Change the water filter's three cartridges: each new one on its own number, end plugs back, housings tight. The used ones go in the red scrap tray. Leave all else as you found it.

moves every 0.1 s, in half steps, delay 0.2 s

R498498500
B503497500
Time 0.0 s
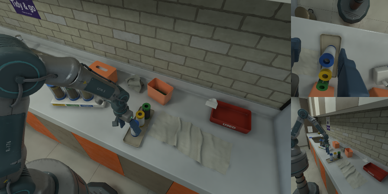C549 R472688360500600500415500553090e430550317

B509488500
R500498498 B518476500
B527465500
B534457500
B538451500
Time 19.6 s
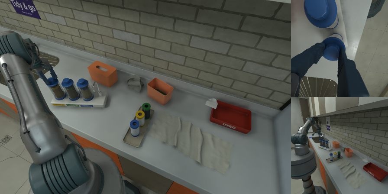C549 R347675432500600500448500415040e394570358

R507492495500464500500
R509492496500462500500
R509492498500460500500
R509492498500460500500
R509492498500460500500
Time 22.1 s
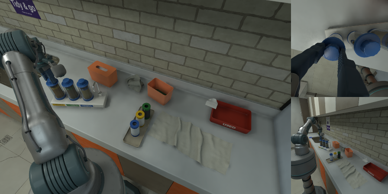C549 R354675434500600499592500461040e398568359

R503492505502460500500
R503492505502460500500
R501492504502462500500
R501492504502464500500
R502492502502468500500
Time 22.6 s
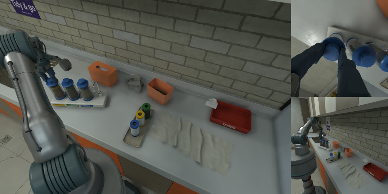C549 R354675436500600499600500496040e398570360

R502492502502474500500
R502492500502480500500
hold
hold
hold
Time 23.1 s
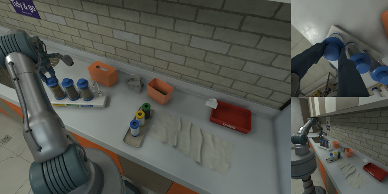C549 R354675437500600500598500520040e398571361

R500494498500500500514
R500494498500500500515
R502496498
R503500495
R505500495
R507498495
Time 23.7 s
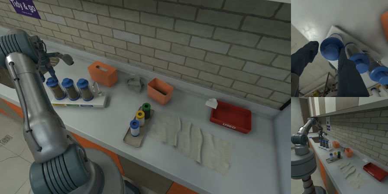C549 R354674437500600500598500520055e398571361

R509498496
R507496497
R505496497500508500500
R503496495500518500500
R502498490500530500500
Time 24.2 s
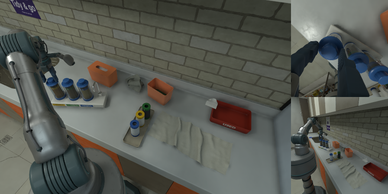C549 R356674437500600500598500520055e398570361

R501496486502540500500
R500496482502552500500
R498496479500560500500
R496498479500570500500
R494498480500578500500
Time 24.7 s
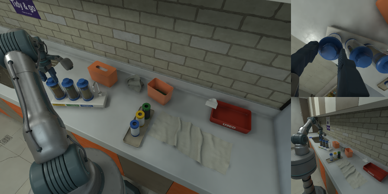C549 R356674435500600500600500491055e399568360

R492498480500582500500
R490498481498582500500
R487496483500580502500
R484496486500580502500
R484496488500582500500
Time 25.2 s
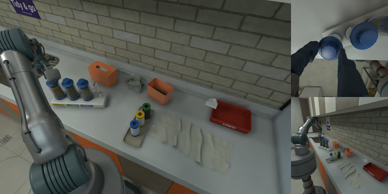C549 R354674431500600500572500431055e398566358

R482496490500582500500
R481498494500582500500
R482498496500580502500
R484498499500580502500
R484496499500582500500
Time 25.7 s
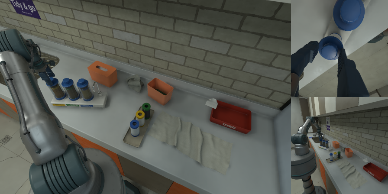C549 R350674429500600500516500401055e395566357

R483496503500582500500
R483496504500582500500
R486498509502582500500
R489496512502582500500
R491496512502580502500
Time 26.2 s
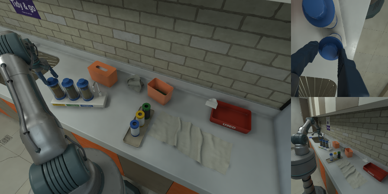C549 R345674430500600499441500419055e393570358

R493496513502580502500
R495498515502580500500
R497496516500582500500
R499498516500582500500
R503496517502582500500
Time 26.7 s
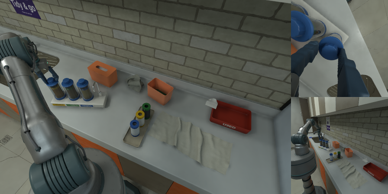C549 R343674434500600500404500471055e392575360

R505498513502580500500
R508498512502580500500
R510496512502582500500
R512496513502582500500
R516496510500582500500
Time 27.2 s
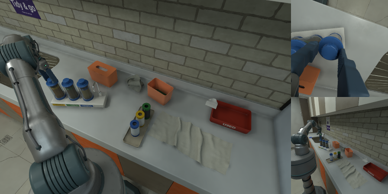C549 R343675439500600500412500547055e392579362

R517498508500580500500
R519496506500580500500
R518498502500580500500
R519496498500576498500
R517496496502568498500
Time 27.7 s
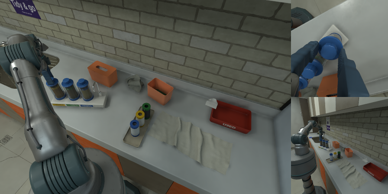C549 R347674442500600500465500594055e394581364

R515496495502556498500
R513496495500546500500
R509498496500536500500
R507498495500526500503
R504498493
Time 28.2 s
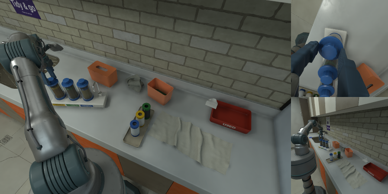C549 R351674442500600500520500598055e396578364

R500496490500504500494
R499496487
R499496487500500500488
hold
R499496494500500500492
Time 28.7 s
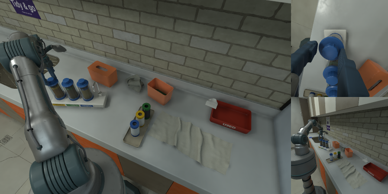C549 R351674441500600500532500595049e396576363

hold
R499496496500500500490
R499496496500500500490
R501496496500500500490
hold
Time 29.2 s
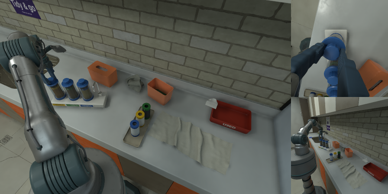C549 R351675441500600500532500595040e396576363

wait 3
R498494498500492500500
R497494497500486500500
R497494497500476500500
R495494497500470500500
R494494499500464500500
R494494499500462500500
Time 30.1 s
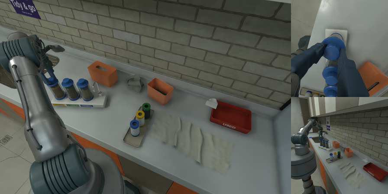C549 R351675441500600500523500597040e396576363

R492494498500460500500
R493492496500460502500
R493492496500460502500
R493492496500460502500
R493492494500460500500
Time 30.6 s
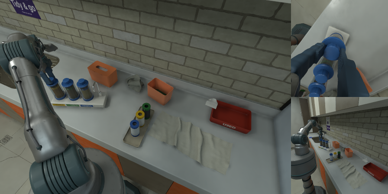C549 R349674441501600500490500599040e395578363

R493492494500460500500
R493492494500458502500
R493492492500458502500
R493492492500460500500
R495492493500460500500
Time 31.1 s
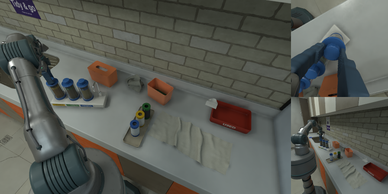C549 R347674441500600500456500590040e394578363

R495490493500460500500
R495490493500460500500
R496490491500460500500
R496490491500460500500
R496490491500462500500
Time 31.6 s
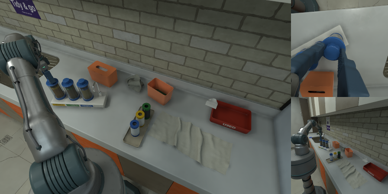C549 R346674440500600500427500568040e393578362

R498490491500466500500
R497488493500472500500
R499488494500480500500
hold
hold
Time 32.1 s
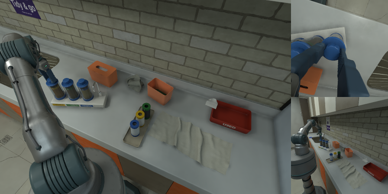C549 R345674438500600501409500543040e393577362

hold
R501490496500494500500
R499490494500486500500
R500490492500478500500
R500490492500472500500
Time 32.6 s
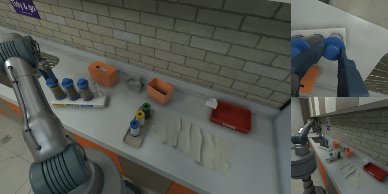C549 R345674438500600501407500536040e393576361

R500490490500466500500
R500488490500464500500
R500490490498462500500
R502490490498462500500
R503490488500462498500
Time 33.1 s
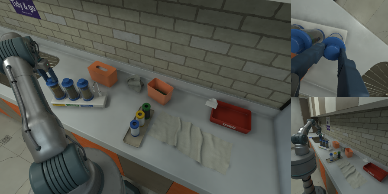C549 R344674437499600501400499510040e393575361

R503490488500462498500
R503490488500462498500
R504490489500462498500
R504490489500462498500
R504490489500462498500
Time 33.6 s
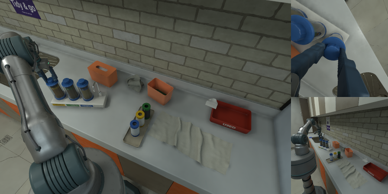C549 R344674435499600500403499476040e393573360

R504490489500464498500
R506490489500464498500
R506490491500462498500
R506490491500462498500
R506490491500462498500
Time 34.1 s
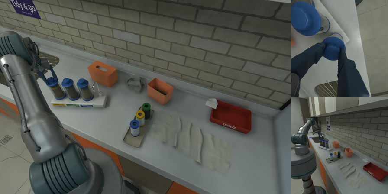C549 R345674433499600500416499446040e393571359

R508490493500464498500
R508490493500466498500
R508490493500468498500
R507490495500474498500
R505490495500482498500
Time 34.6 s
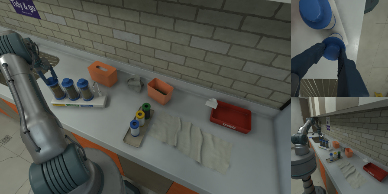C549 R346674432499600500437499422040e394570358

hold
hold
hold
R505490497502494498500
R505490495502486498500
R507490495502478498500
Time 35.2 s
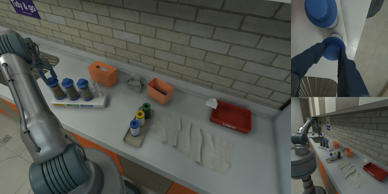C549 R346674432499600499446499416040e394570358

R507490495502474498500
R508490493502468498500
R509490494502466498500
R509490494502464498500
R509490496502464498500
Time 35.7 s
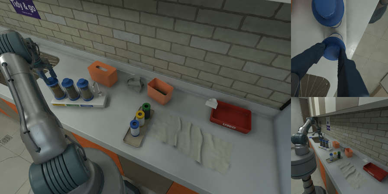C549 R347674431499600499464499407040e395569358

R509490496502462498500
R509490496502462498500
R509490498502464498500
R509490498502464500500
R509490498502464500500
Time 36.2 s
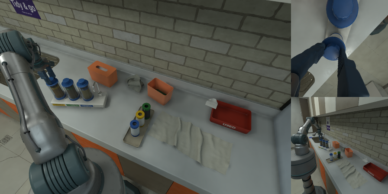C549 R349674431500600499497499400040e395568358

R509490498502464500500
R509490498502464498500
R508490500502462498500
R508490500502462498500
R508490500502464500500
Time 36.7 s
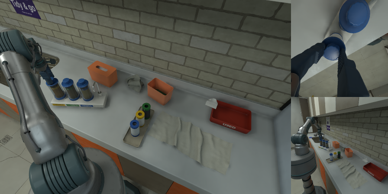C549 R350674431500600499528499404040e396567358

R506490499502466500500
R506490501502470500500
R506490501502476500500
R504490501502482500500
hold
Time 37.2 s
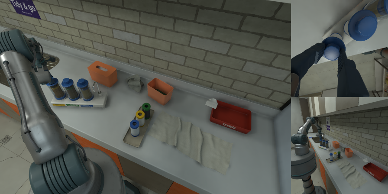C549 R352674432500600499557499418040e397567358

hold
R502490498502500500500
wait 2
R502488498
R502486498
hold
R502484498
hold
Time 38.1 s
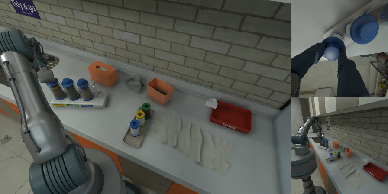C549 R352674432500600499564499423040e397567358

hold
R504484499504496501500
R504484501504488501500
R506484501504480501500
R505486503504472501500
R505486503502468500500
R505486505502464500500
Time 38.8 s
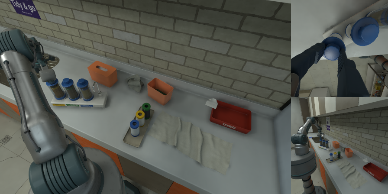C549 R353674432500600499570499429040e397567359

R505486505504464501500
R505486505503462503500
R505488505503462503500
R503488505503462503500
R503488505502464502500
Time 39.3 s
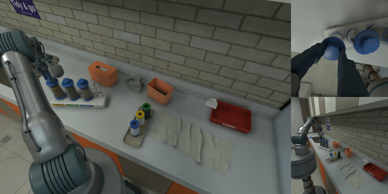C549 R354674433501600499589499454040e397568359

R503490505502462502500
R501490504502462502500
R501490504502462502500
R501490504502464502500
R501490504502464502500
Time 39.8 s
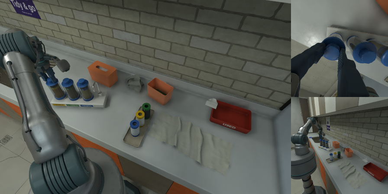C549 R354674435501600499599499483040e397569360

R501490504502464502500
R499490504502468502500
R500490502502474502500
R500484502501482504500
hold
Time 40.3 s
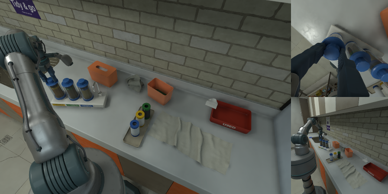C549 R354674437502600499598499518040e397571361

hold
R500484498501500504500
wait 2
R500494498501502504515
R500498498501502504516
R500500498
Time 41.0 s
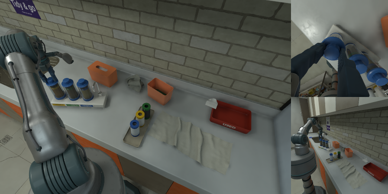C549 R354674437502600499596499527040e397571361

R502500498
R503502497500500502500
hold
R503498495
R505496495
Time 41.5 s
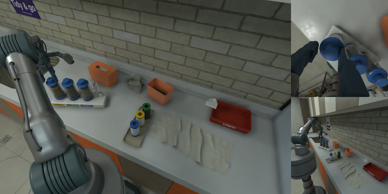C549 R355674438500600500597500526056e398571361

R509496498
R509496498500502500500
R505496495500508500500
R502496492500518500500
R500496490500530500500
